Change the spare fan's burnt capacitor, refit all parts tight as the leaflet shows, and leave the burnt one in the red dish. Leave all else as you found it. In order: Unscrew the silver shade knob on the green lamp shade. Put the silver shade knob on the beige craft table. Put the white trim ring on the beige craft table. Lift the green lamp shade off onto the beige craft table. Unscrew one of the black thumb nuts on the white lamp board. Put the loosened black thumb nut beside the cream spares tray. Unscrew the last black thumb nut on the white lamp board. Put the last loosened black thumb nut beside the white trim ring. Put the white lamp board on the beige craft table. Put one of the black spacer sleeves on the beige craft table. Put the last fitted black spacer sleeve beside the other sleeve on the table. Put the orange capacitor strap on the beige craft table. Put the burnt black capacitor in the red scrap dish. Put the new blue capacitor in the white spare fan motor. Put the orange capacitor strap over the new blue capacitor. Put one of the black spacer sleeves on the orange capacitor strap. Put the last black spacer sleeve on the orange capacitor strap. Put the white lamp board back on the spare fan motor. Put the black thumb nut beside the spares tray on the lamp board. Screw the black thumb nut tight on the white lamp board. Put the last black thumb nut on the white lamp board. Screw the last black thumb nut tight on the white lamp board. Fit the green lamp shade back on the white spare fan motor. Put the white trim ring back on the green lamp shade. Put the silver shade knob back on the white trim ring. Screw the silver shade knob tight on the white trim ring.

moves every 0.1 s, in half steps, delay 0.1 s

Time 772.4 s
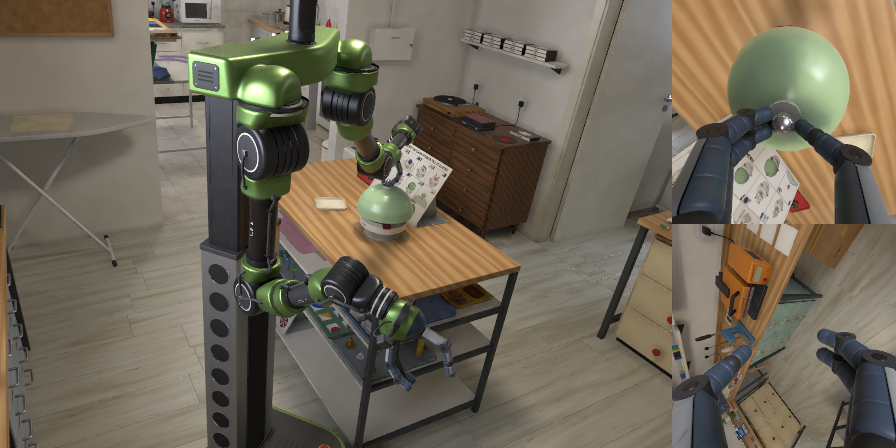C527 R558673444552578465427562530072t500455645i512544647m488544647e469687522 L570707758507600499401507514021t500519645i512481646m488481646e546659679

Lt500497499i500502499m500502499
L497498497500504500500t500486494i500510496m500510496
L499498499500512500500t500475487i500518492m500518492
L499498499500548500500t500474486i500520491m500520491
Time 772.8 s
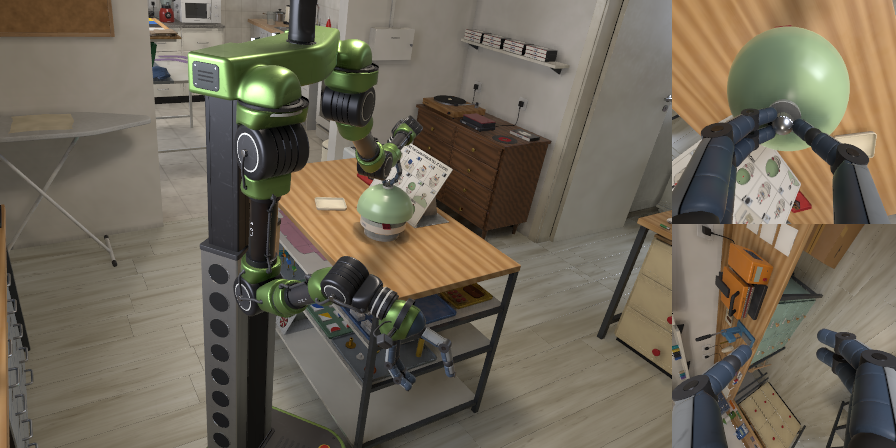C527 R558673444552578466427562530072t500455645i512544647m488544647e469687522 L570707758507600499401507516015t500517645i512485646m488484646e546660679

L500496500501590499500t500474486i500520491m500520491
L500496500501624499500i500520491m500520491
L500496500501640499500
L500496500501646501500
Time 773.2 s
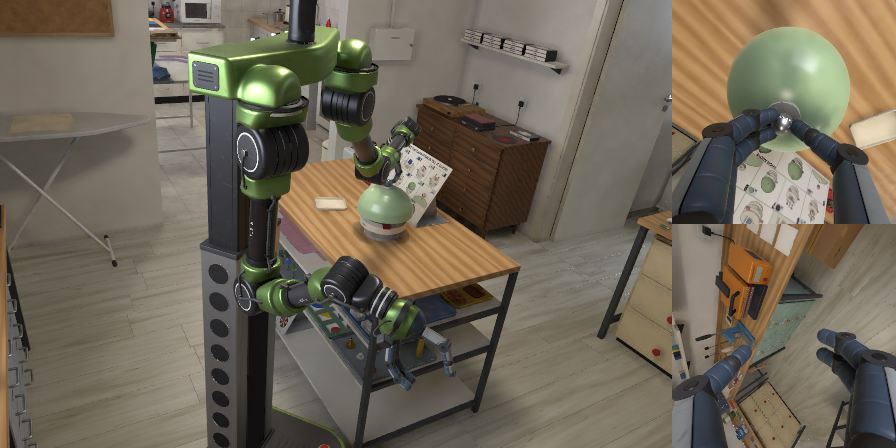C527 R558673444552578465427562530072t500455645i512544647m488544647e469687522 L571707758507600496414508550012t500515644i512486645m488486645e544664675

L501496499503648500500
L501496499503648500500
L500496497504642498500
L500496497504604498500
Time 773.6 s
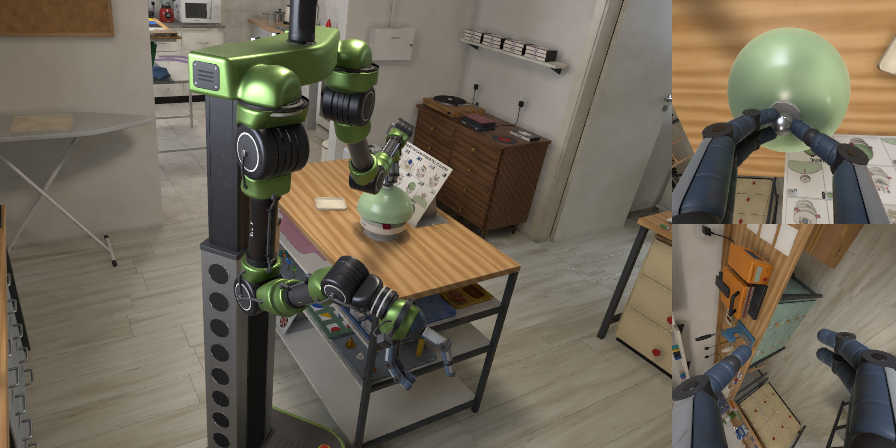C527 R558673444552578465427562530072t500455645i512544647m488544647e469687522 L571707759501600492475509596012t500515644i512486645m488486645e539670669

hold
L497496497501526499500
hold
Lt500475487
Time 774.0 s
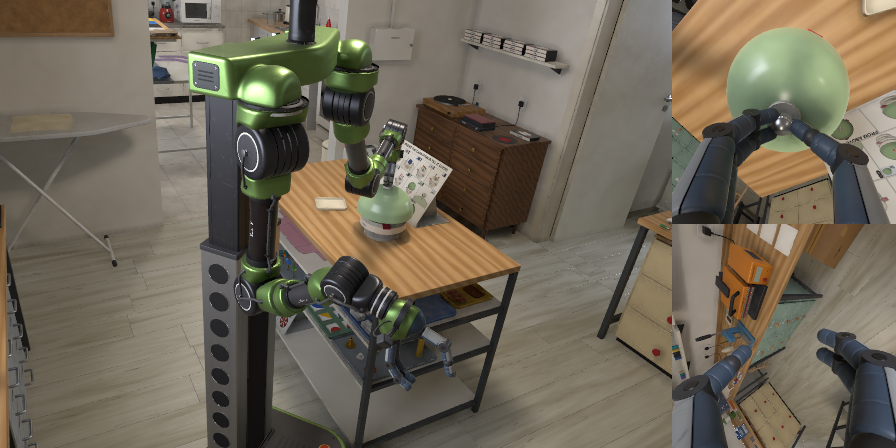C527 R558673444552578465427562530072t500455645i512544647m488544647e469687522 L571707758498600493519507598012t500515644i512486645m488486645e536672668

hold
Lt500481491i500515494m500515494
L497496497500498500500t500493497i500505498m500505498
L497496497500490500500t500501500i500499500m500499500
L497496497500452500500t500502500i500498500m500498500
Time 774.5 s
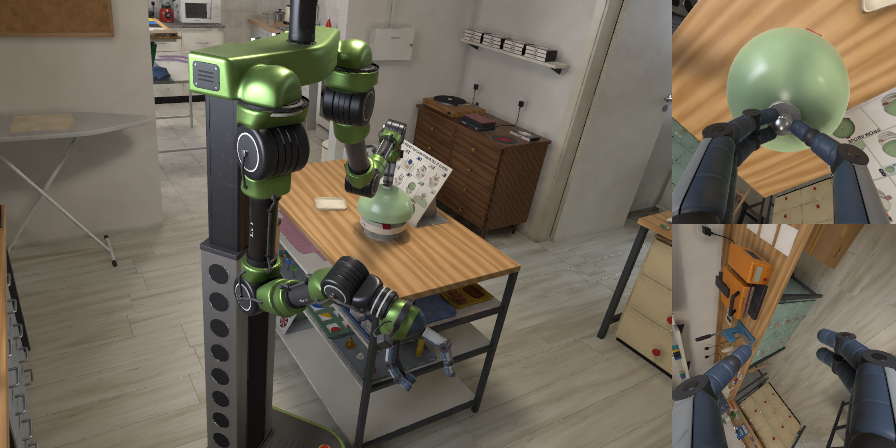C527 R558673444552578465427562530072t500455645i512544647m488544647e469687522 L571707758498600493520507598013t500516644i512486645m488486646e536672668

L496496496500410500500t500502500i500497500m500497500
L494498497500376500500t500502500i500497500
L496498499501360501500m500498500
L497498500501354501500
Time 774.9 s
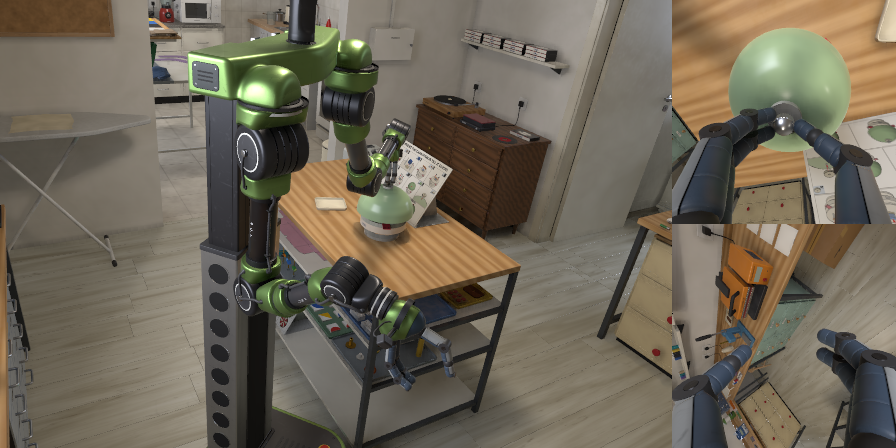C527 R558673444552578466427562530072t500455645i512544647m488544647e469687522 L571707758501600492483508598020t500520644i512483646m488483646e538670668

L497496500501350501500t500499499
L497496500501350501500
L496496499501358501500
L493496499502396504500
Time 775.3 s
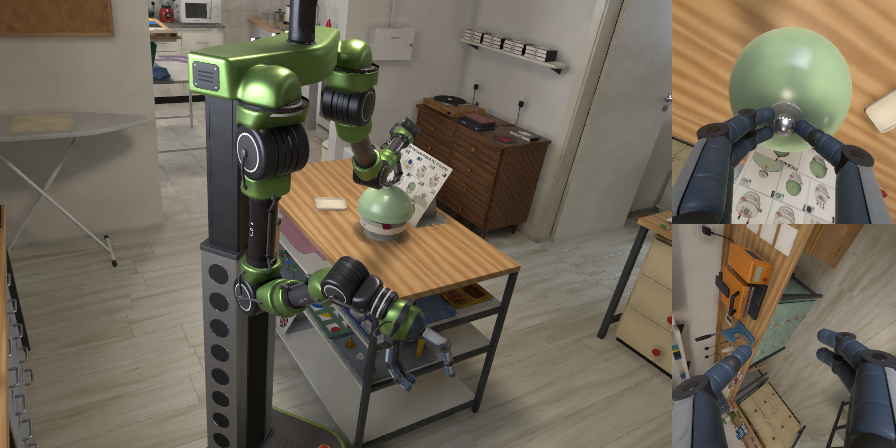C527 R558673444552578466427562530072t500455645i512544647m488544647e469687522 L571707758507600495418509556021t500520644i512482646m488482646e543665674

L494496497500440503500
hold
Lt500501501i500498500m500498500
Lt500502502
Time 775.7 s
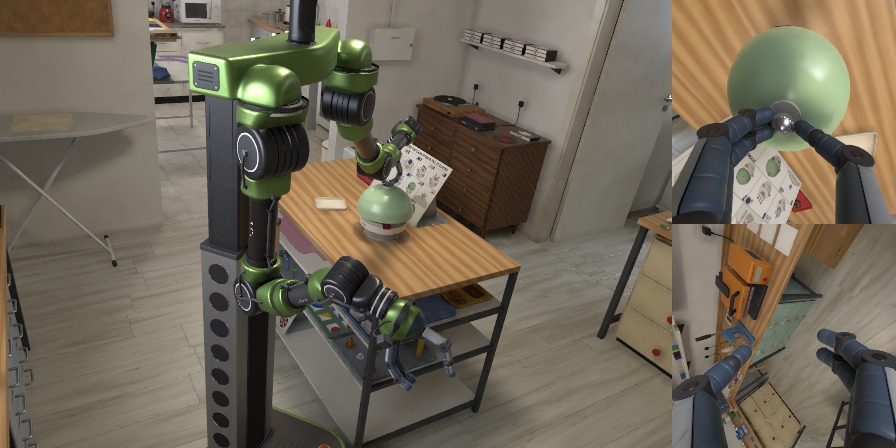C527 R558673444552578465427562530072t500455645i512544647m488544647e469687522 L570707758507600499401507515021t500519643i512482646m488482646e546660679

L497498500t500502502i500497501m500497501
Lt500502501
Lt500497501i500503501m500503501
Lt500495500i500505500m500505500
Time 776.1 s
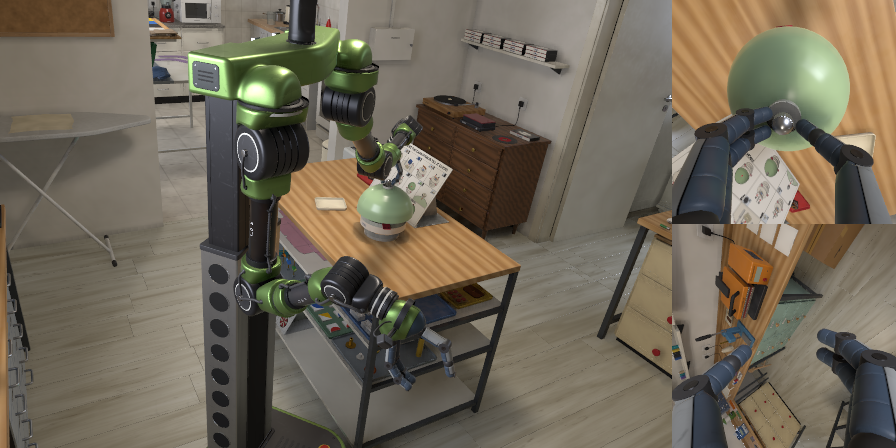C527 R558673444552578465427562530072t500455645i512544647m488544647e469687522 L570707758507600499401507514026t500522645i512479647m488479647e546659679

L499498499500502500500t500495500i500505500m500505500
L499498499500504500500m500502500
Lt500492497i500506498m500506498
L499498499500504500500t500482492i500513495m500513495
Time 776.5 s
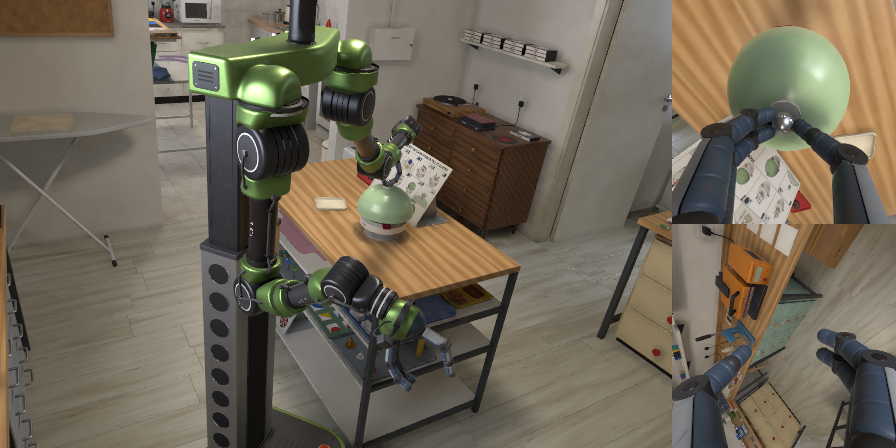C527 R558673444552578466427562530072t500455645i512544647m488544647e469687522 L571707758507600499401507515017t500518646i512483647m488483647e546659679

L499498499500512500500t500476488i500518492m500518492
L499498499500548500500t500478489m500516493
L500498500501590499500t500479490
L500496500501624499500t500479490i500517493
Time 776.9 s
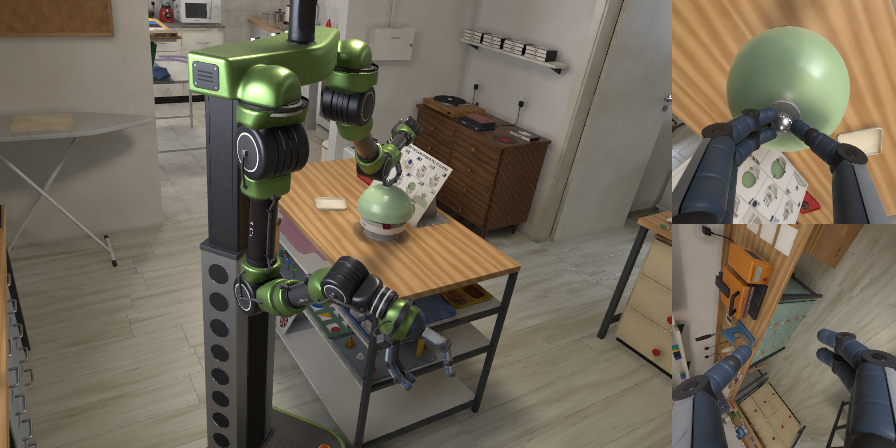C527 R558673444552578465427562530072t500455645i512544647m488544647e469687522 L570707758507600497404507528012t500515644i512485646m488486646e545660678

L500496500501640499500t500478489m500516493
L500496500501646501500
L501498499503648500500
L500496497503648500500
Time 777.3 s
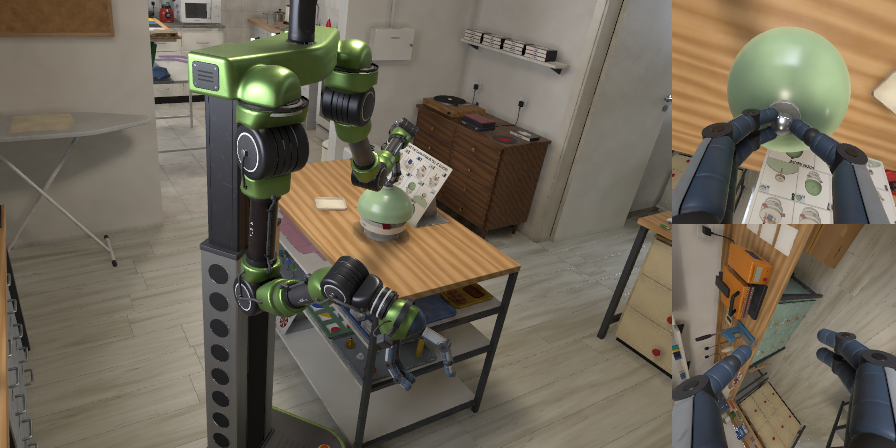C527 R558673444552578465427562530072t500455645i512544647m488544647e469687522 L571707759504600492448508585012t500515644i512485646m488486646e542667672

L500496497504640498500
L499496499504604498500
hold
L497496497
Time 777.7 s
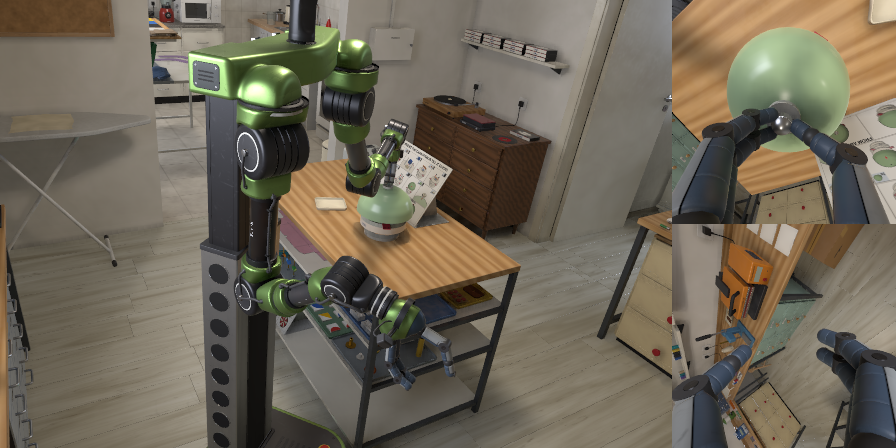C527 R558673444552578465427562530072t500455645i512544647m488544647e469687522 L571707758498600493514508599012t500515644i512485646m488486645e537671668

hold
hold
hold
Lt500483493i500513495m500512496
L497496497500490500500t500494498i500505499m500504499
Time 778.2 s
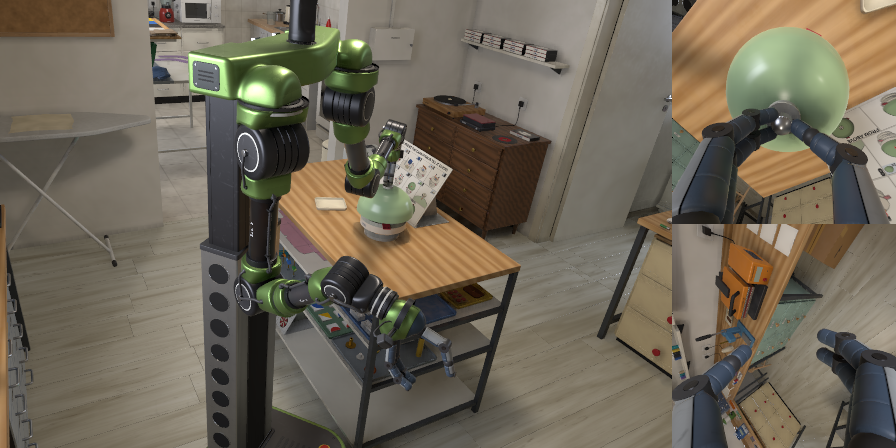C527 R558673444552578465427562530072t500455645i512544647m488544647e469687522 L571707758499600493520507598012t500515644i512485646m488486645e536672667

L496496496500452500500t500501500i500499500m500499500
L494498497499410499500t500502500i500498500m500498500
L494498497500376500500t500502500i500496500m500497500
L494498497500360500500t500502500m500497500
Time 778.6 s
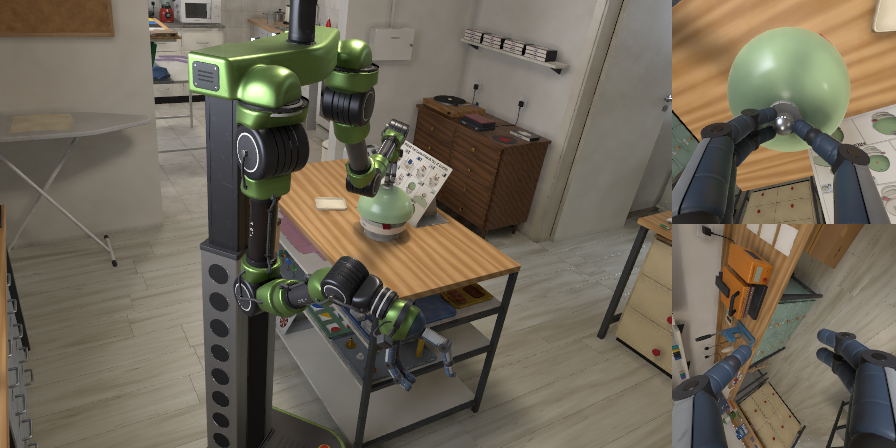C527 R558673444552578465427562530072t500455645i512544647m488544647e469687522 L571707758501600492492508599017t500519645i512484646m488484646e537671668

L496498499501354501500t500501499i500497500
L497496500501352501500
L497496500500350503500
L496496499500358503500
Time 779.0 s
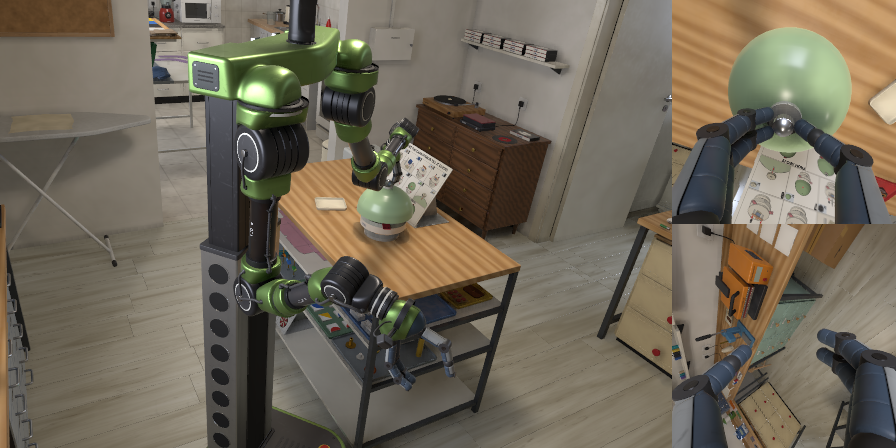C527 R558673444552578466427562530072t500455645i512544647m488544647e469687522 L571707758507600495424508565022t500520644i512481646m488482646e542667672

L496496499500396503500
L496496499500440503500
hold
L496496499t500501501i500499500m500498500
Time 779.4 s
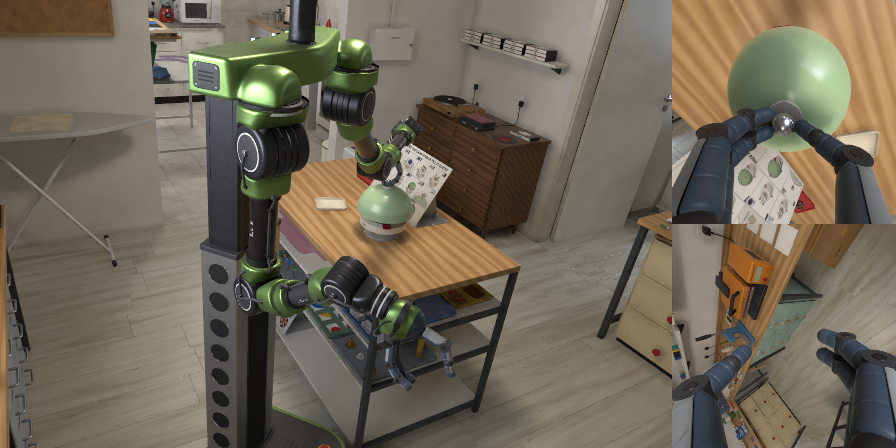C527 R558673444552578465427562530072t500455645i512544647m488544647e469687522 L571707758507600499402507516022t500520644i512480646m488482646e545660678

Lt500502501
Lt500502501i500498500m500497500
Lt500498501i500503501m500503501
Lt500496501
L499498499500502500500i500504500
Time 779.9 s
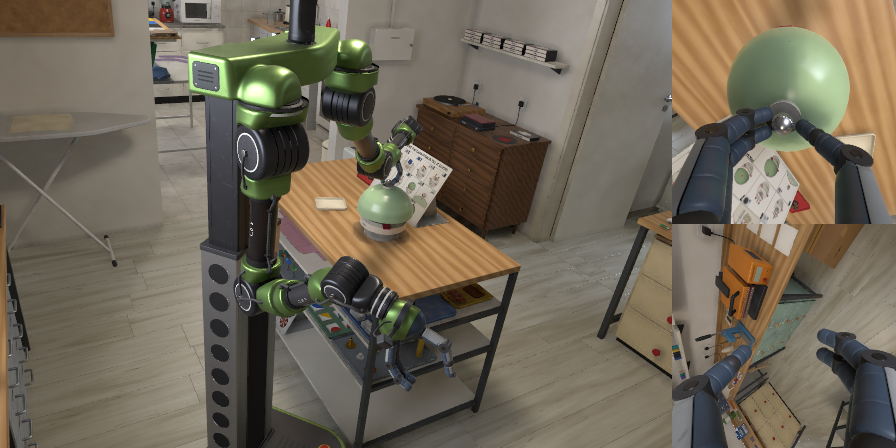C527 R558673444552578465427562530072t500455645i512544647m488544647e469687522 L570707758507600499401507514023t500521645i512480647m488480647e546659679

Lt500495500i500505500m500505500
L499498499500504500500t500492497i500507498m500507498
L499498499500504500500t500484493i500512495m500512495
L497498500501512499500t500480490i500515493m500515493
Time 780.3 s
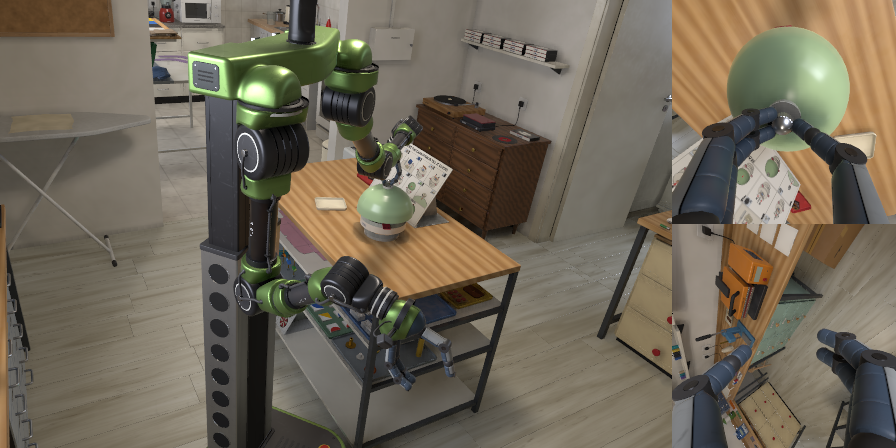C527 R558673444552578466427562530072t500455645i512544647m488544647e469687522 L570707758507600498401507515015t500517646i512484647m488485647e546659679

L497498500501548499500t500483492i500513495m500513495
L500496500501590499500i500513495m500513495
L500496500500624500500t500482492i500514495m500514495
L500496500500640500500
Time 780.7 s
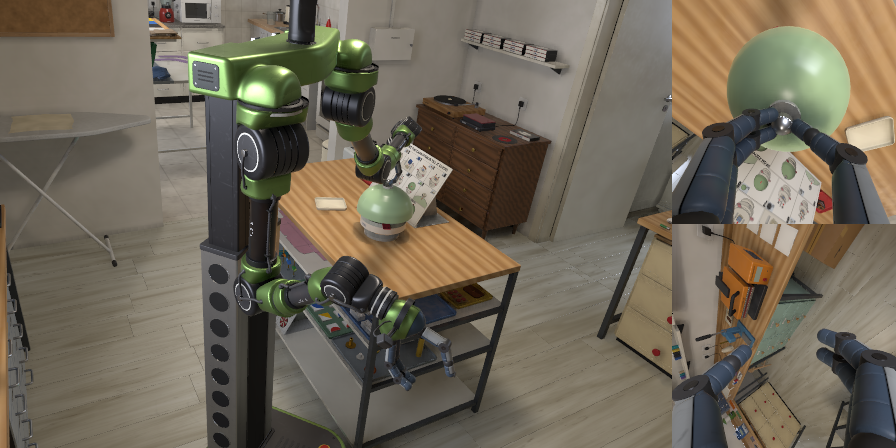C527 R558673444552578465427562530072t500455645i512544647m488544647e469687522 L571707758507600496410508542013t500516645i512485646m488486646e545662677

L500496500501646501500
L501496499503648500500
L501496499503648500500
L500496497503640497500
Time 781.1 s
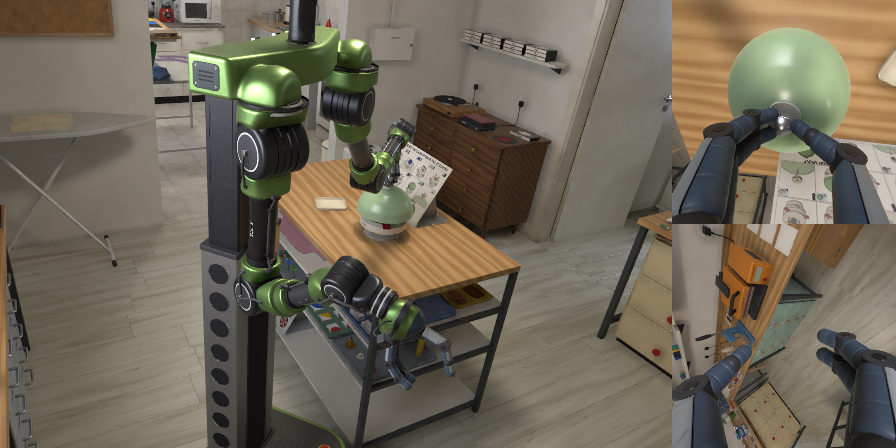C527 R558673444552578465427562530072t500455645i512544647m488544647e469687522 L571707758502600492466508594012t500516645i512486646m488486646e540668670

L499496499503602497500
L499496499503560497500t500483493i500513495m500513495
hold
hold
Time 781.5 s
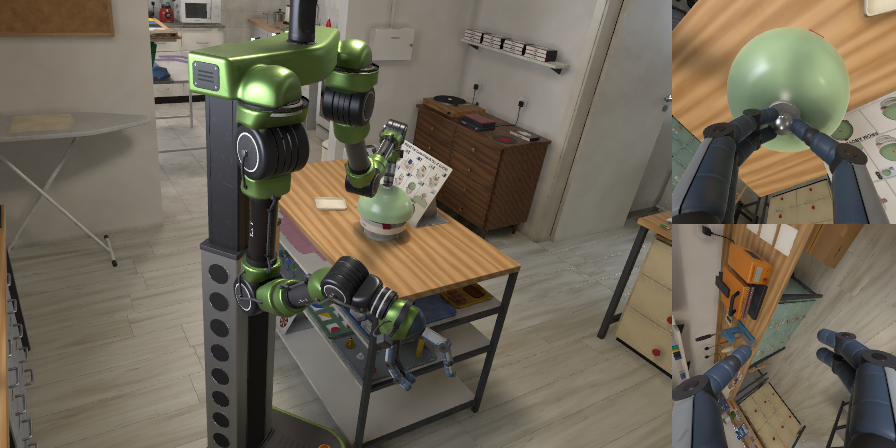C527 R558673444552578465427562530072t500455645i512544647m488544647e469687522 L571707758498600493519507598012t500516645i512486646m488486646e536671668

hold
hold
L497496497500498500500t500488496i500509497m500509497
L497496497500488500500t500496499i500503499m500503499
L497498497500452500500t500501500i500499500m500499500
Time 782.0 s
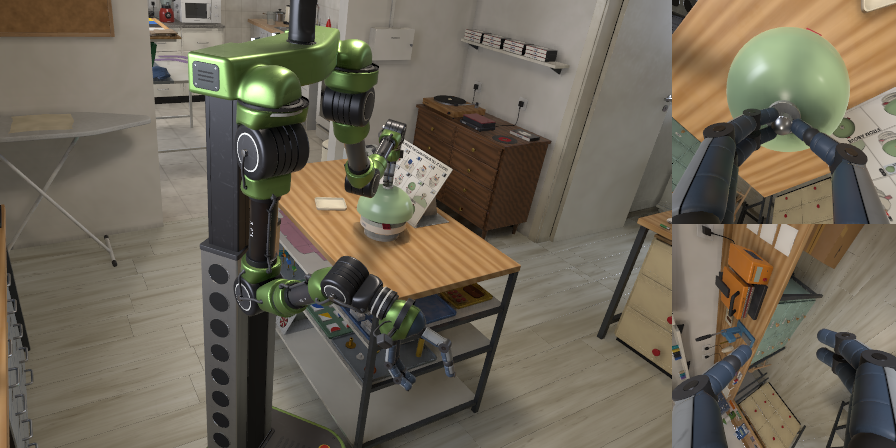C527 R558673444552578465427562530072t500455645i512544647m488544647e469687522 L571707758499600493521507598013t500516645i512486646m488486646e536672668

L496498499500410500500t500502500i500498500m500498500
L494498497500376500500t500503500i500497500m500497500
L496498499501360501500t500503500i500496500m500496500
L496498499501354501500t500504500i500495500m500495500
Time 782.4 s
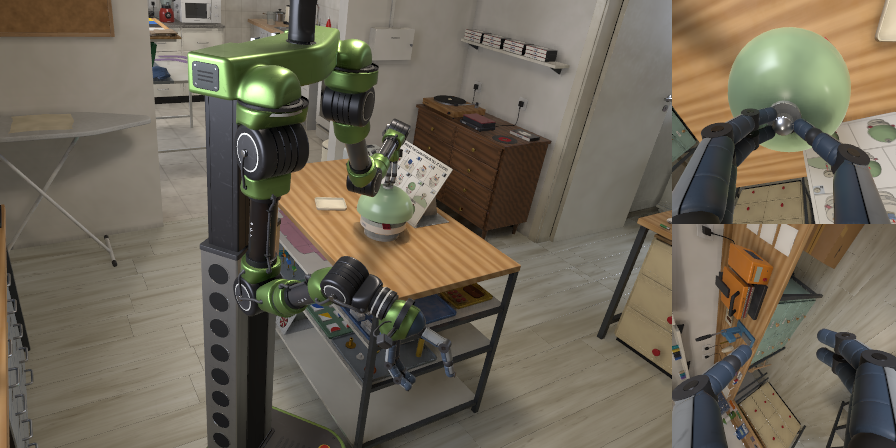C527 R558673444552578466427562530072t500455645i512544647m488544647e469687522 L571707758502600492483508598018t500519646i512484646m488483647e538670669

L496496499501352501500t500504500
L496496499501350501500t500502500
L496496499500358503500
L496496499500396503500
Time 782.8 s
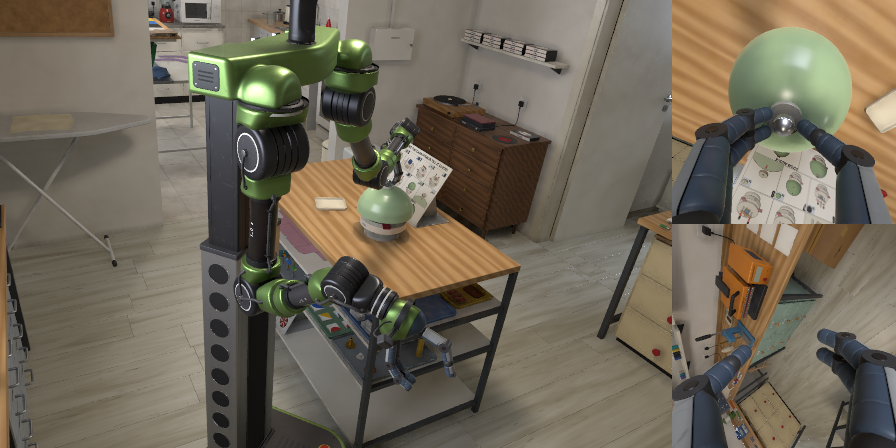C527 R558673444552578466427562530072t500455645i512544647m488544647e469687522 L571707758507600495418509557027t500523646i512479646m488479647e543665674

L496496499500440503500
hold
hold
hold
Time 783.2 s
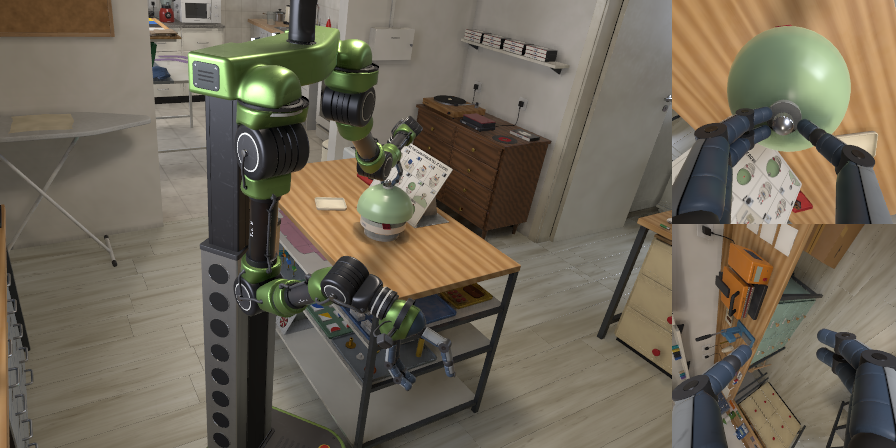C527 R558673444552578465427562530072t500455645i512544647m488544647e469687522 L571707758507600499401507515027t500523646i512479646m488478647e546660679

hold
Lt500496500i500504500m500505500
L497498500500502500500t500495500i500505500
Lt500495500m500505500
L496498499500504500500t500495500i500505500m500505500
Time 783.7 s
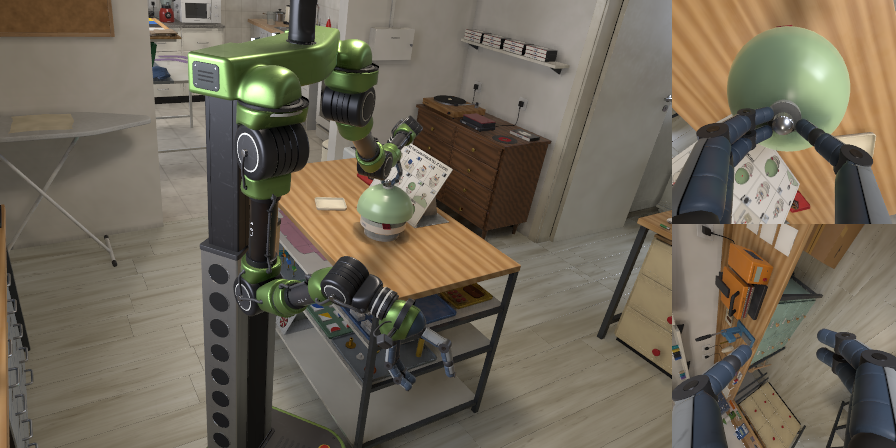C527 R558673444552578465427562530072t500455645i512544647m488544647e469687522 L571707758507600499401507514022t500521646i512481647m488481647e546660679

L497498497500504500500t500496499i500502499m500503499
L497498497500512500500t500487494i500510496m500510496
L499498499500548500500t500480490i500516493m500516493
L499498501500590500500t500483492i500514495m500514494
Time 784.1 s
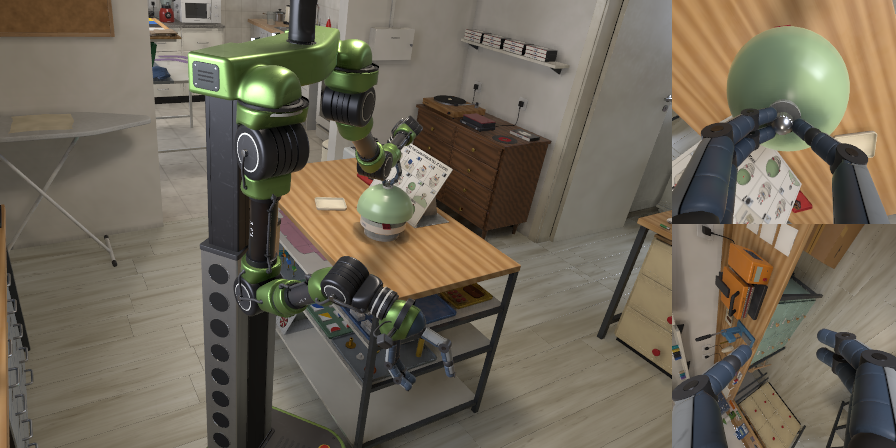C527 R558673444552578465427562530072t500455645i512544647m488544647e469687522 L570707758507600499402507517015t500517645i512484646m488485646e546660679

L500496500501624499500i500513495
L500496500501640499500t500481491i500515494m500516493
L500496500501646499500t500479490i500517493m500518493
L500496500503646500500t500477489i500518493m500518492
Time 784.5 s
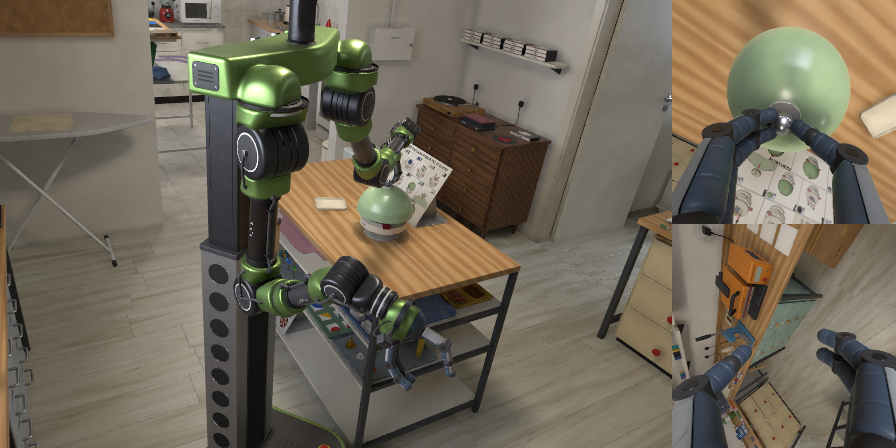C527 R558673444552578465427562530072t500455645i512544647m488544647e469688522 L571707758506600494425508566013t500516644i512486646m488486646e543666673

L499496499503646500500
L500496497503640500500t500478489i500517493
L499496499504604498500
hold
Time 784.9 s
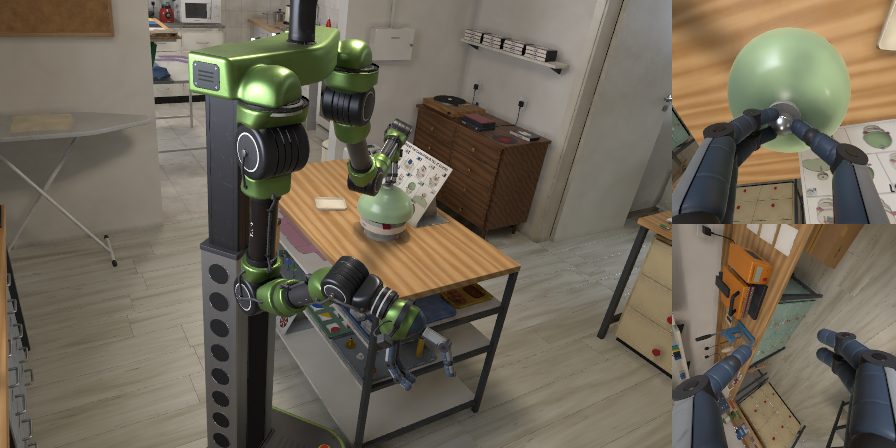C527 R558673444552578465427562530072t500455645i512544647m488544647e469687522 L571707758500600492494508599012t500516644i512486646m488486646e538671668

Lt500479490i500516493m500516493
hold
hold
hold
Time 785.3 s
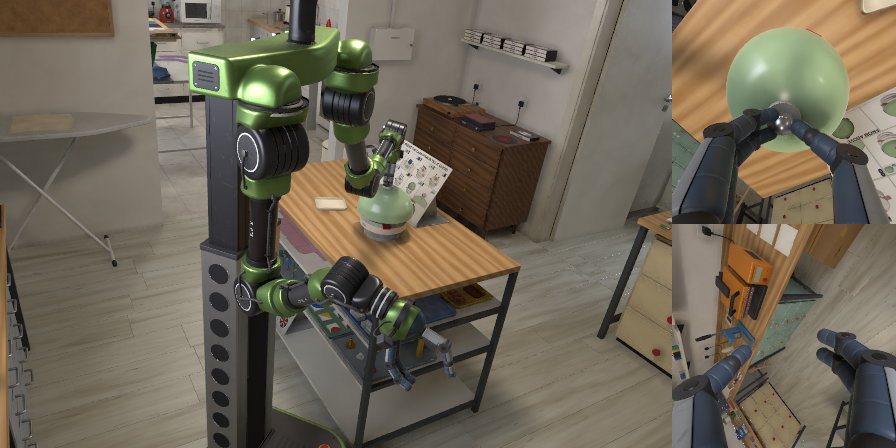C527 R558673444552578465427561530072t500455645i512544647m488544647e469687522 L571707758498600494520507598012t500515644i512486646m488486646e536672667

Lt500484493i500512495m500512495
L497496497500490500500t500495498i500504499m500504499
L496496499500452500500t500501500i500499500m500499500
L496498499499408499500t500502500i500498500m500498500
L496498499500376500500t500503500i500497500m500497500
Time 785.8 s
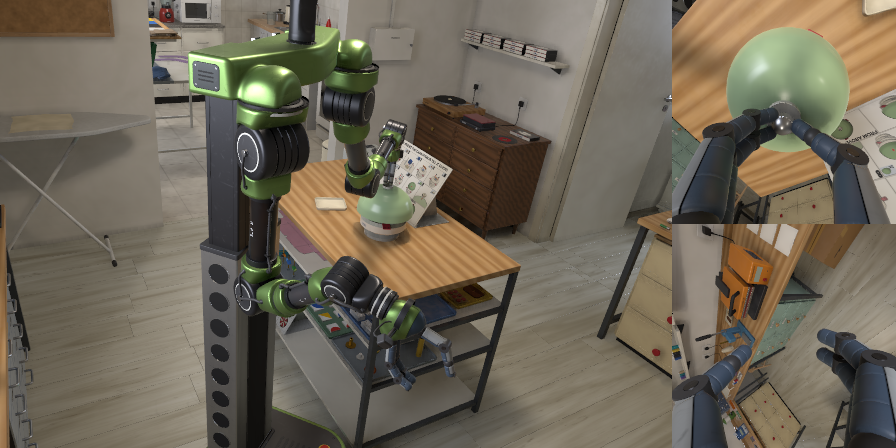C527 R558673444552578465427562530072t500455645i512544647m488544647e469687522 L571707758499600493514507599015t500517645i512485646m488485646e536672667

L496498499500360500500i500496500m500497500
L496498499501354501500t500502500i500497500
L496496499501350501500
L497496497500350503500i500498500m500498500
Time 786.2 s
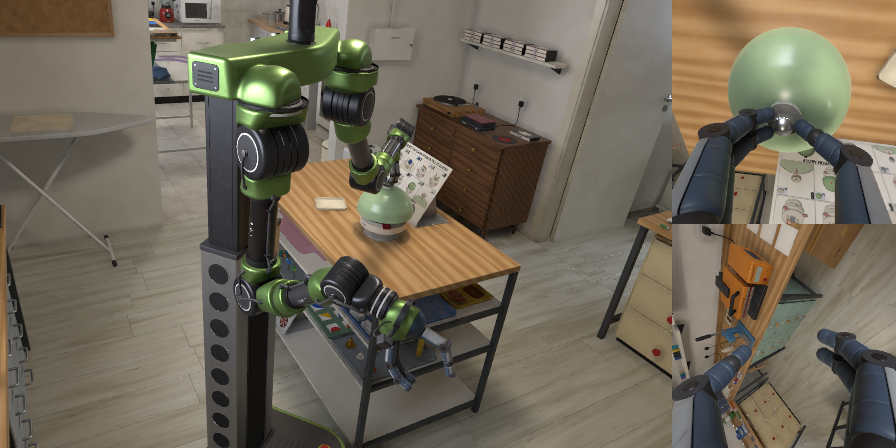C527 R558673444552578466427562530072t500455645i512544647m488544647e469687522 L571707758505600493447508584021t500520645i512482646m488482646e541668671

L496496499500358503500t500501500i500498500m500498500
L496496499500396503500m500498500
L494496500500440503500t500502500i500498500
Lt500501501m500499500
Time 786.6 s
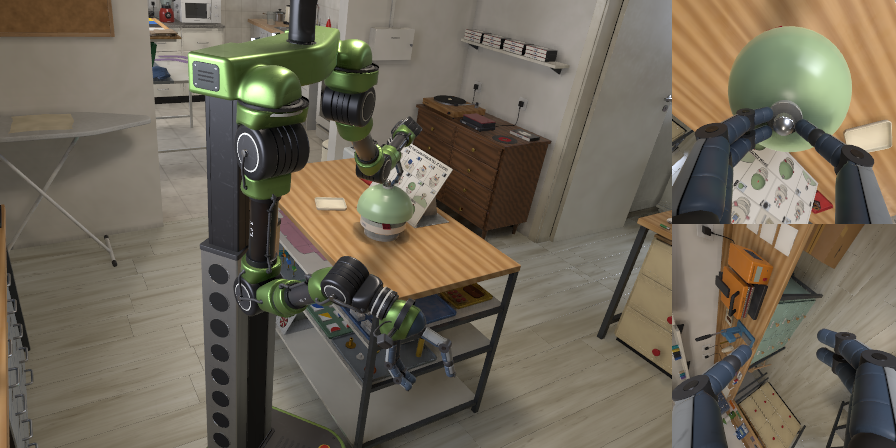C527 R558673444552578466427562530072t500455645i512544647m488544647e469687522 L571707758508600498403508525024t500521645i512480646m488480646e545661678

Lt500501501
hold
hold
L499500499t500496500i500503500m500504500
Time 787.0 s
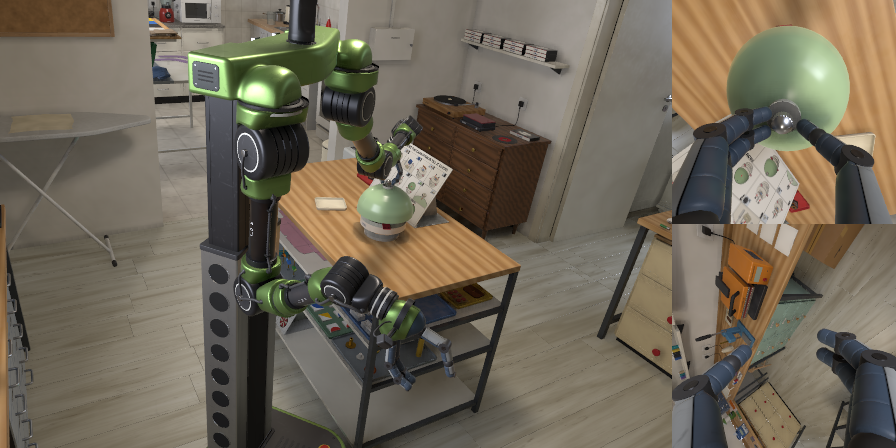C527 R558673444552578466427562530072t500455645i512544647m488544647e469687522 L570707758507600499401507514027t500523646i512478646m488479646e546659679

L499500499500502500500t500495500i500504500m500505500
L499500499500504500500t500495500
L497498497t500495500i500504501m500505500
L497498497500504500500t500499500i500504501
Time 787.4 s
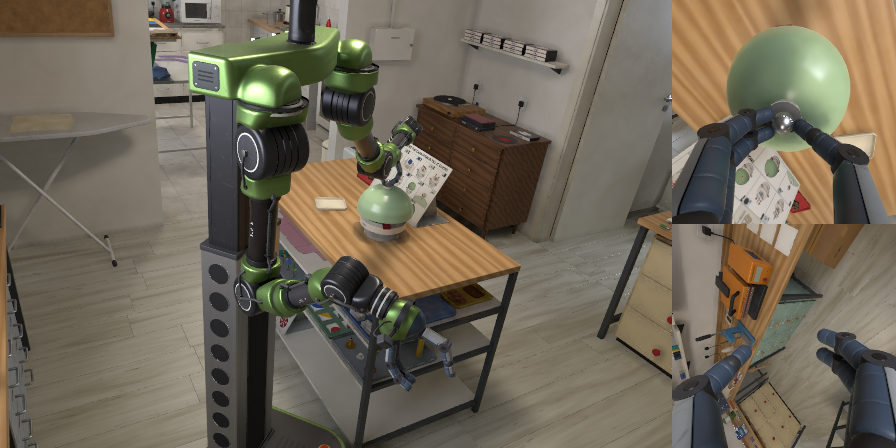C527 R558673444552578465427562530072t500455645i512544647m488544647e469687522 L571707758507600499401507515018t500518646i512482646m488483646e546659679

L497498497501512499500i500504500
L499498499501548499500t500490496i500506497m500507497
L497498500500590500500t500480491i500512494m500513494
L499498501500624500500t500478490i500513494m500515494
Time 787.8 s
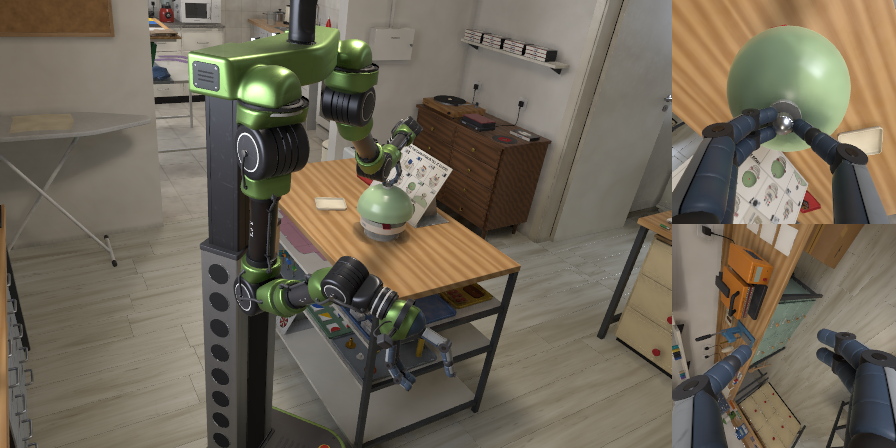C527 R558673444552578465427562530072t500455645i512544647m488544647e469687522 L571707758507600498404507528015t500517645i512485646m488485646e545661678

L500496500500640500500t500480491m500513495
L500496500501646499500t500480491i500513495m500514494
L499496499503648500500m500515494
L500496497503648500500
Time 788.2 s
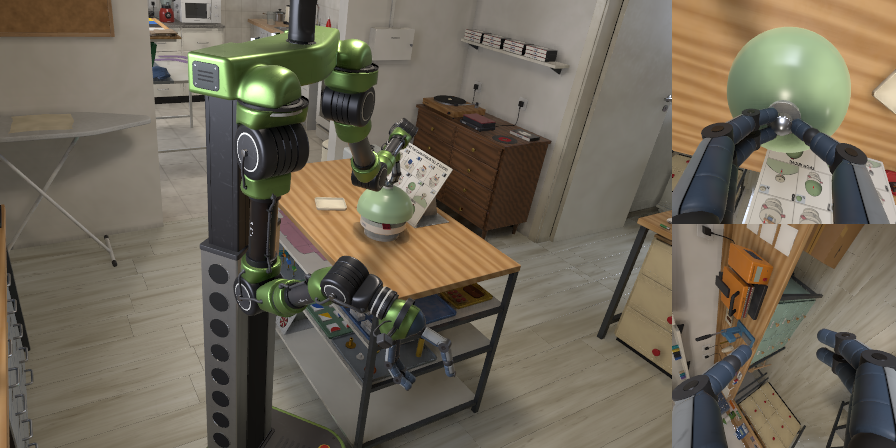C527 R558673444552578465427562530072t500455645i512544647m488544647e469687522 L571708759504600492448509585013t500515645i512485646m488486646e542667672

L500496497504640498500
L499496499504604498500
hold
R497500497
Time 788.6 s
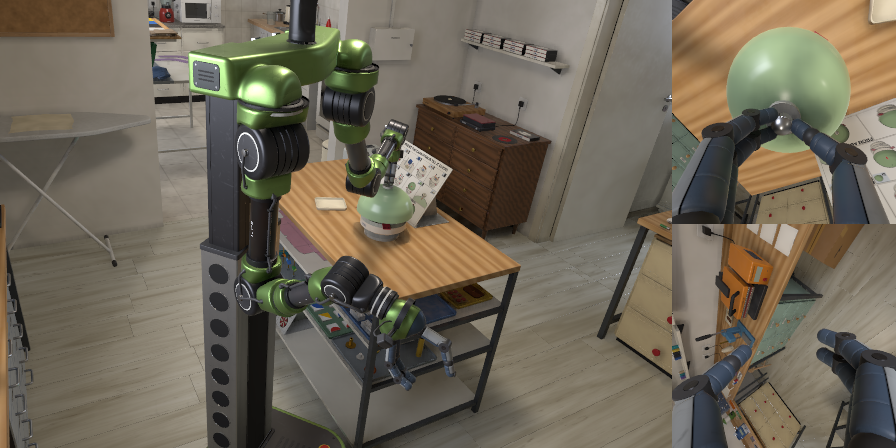C527 R558673444552578465427562530072t500455645i512544647m488544647e469687522 L571708758498600493514508599012t500515645i512485646m488486646e537671668

hold
hold
hold
Lt500485494i500509497m500511496
L496496499500490500500t500495498i500503499m500504499
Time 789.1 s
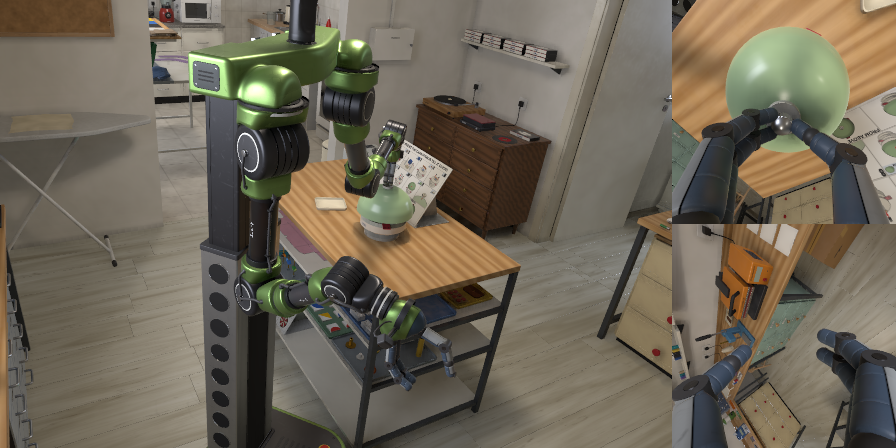C527 R558673444552578465427561530072t500455645i512544647m488544647e469687522 L571708758498600493520507598012t500515645i512485646m488486646e536672667

L494496497499452499500t500501500i500499500m500499500
L494496497499408499500t500502500i500498500m500498500
L494498497500376500500t500503500i500497500m500497500
L496498499501360501500t500503500i500496500m500496500
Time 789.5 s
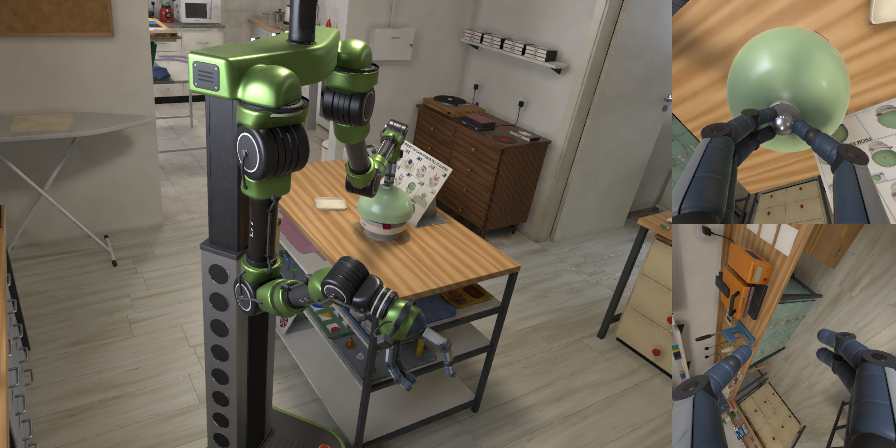C527 R558673444552578465427562530072t500455645i512544647m488544647e469687522 L571707758500600492501508600017t500518645i512484646m488484646e537671668

L496498499501354501500
L497496500501352501500
L499496499500350503500t500501500m500498500
L497496497500358503500t500501500i500499500
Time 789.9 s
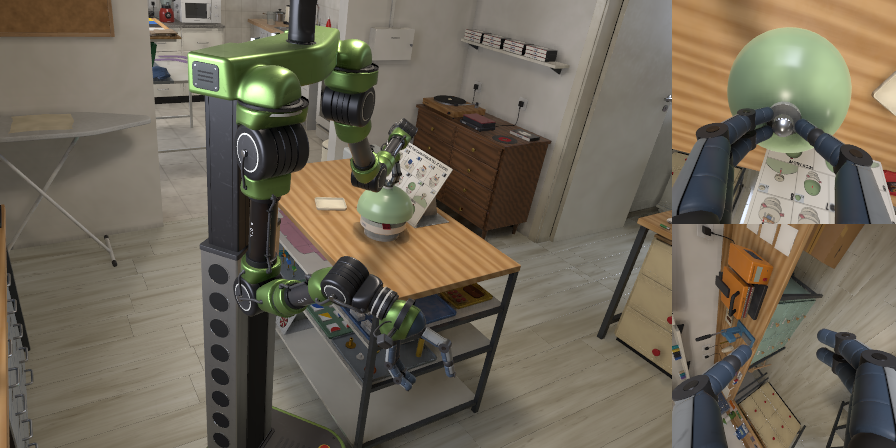C527 R558673444552578466427562530072t500455645i512544647m488544647e469687522 L571708758506600494431508572023t500521645i512480646m488480647e542667672

L496494499500396503500t500502500i500498500
L493496499500440503500m500499500
hold
L496496499
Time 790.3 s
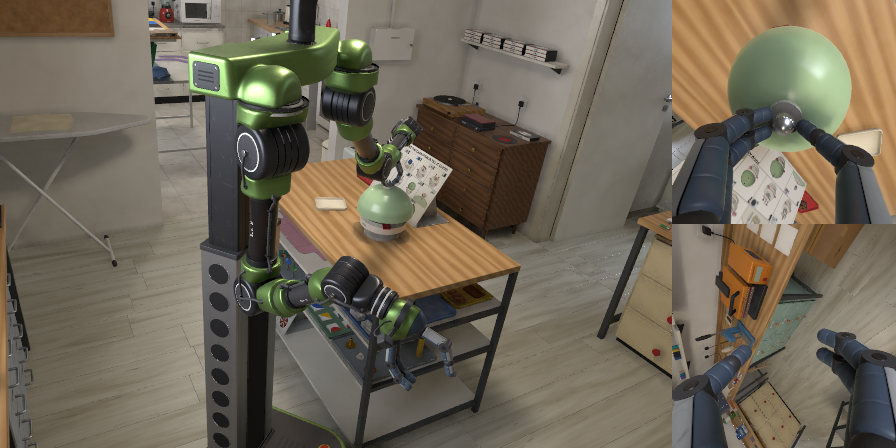C527 R558673444552578465427562530072t500455645i512544647m488544647e469687522 L571707758507600499402507518026t500522645i512479646m488479647e545660678

hold
L499498499
Lt500496500i500503500m500504500
Li500504500m500505500
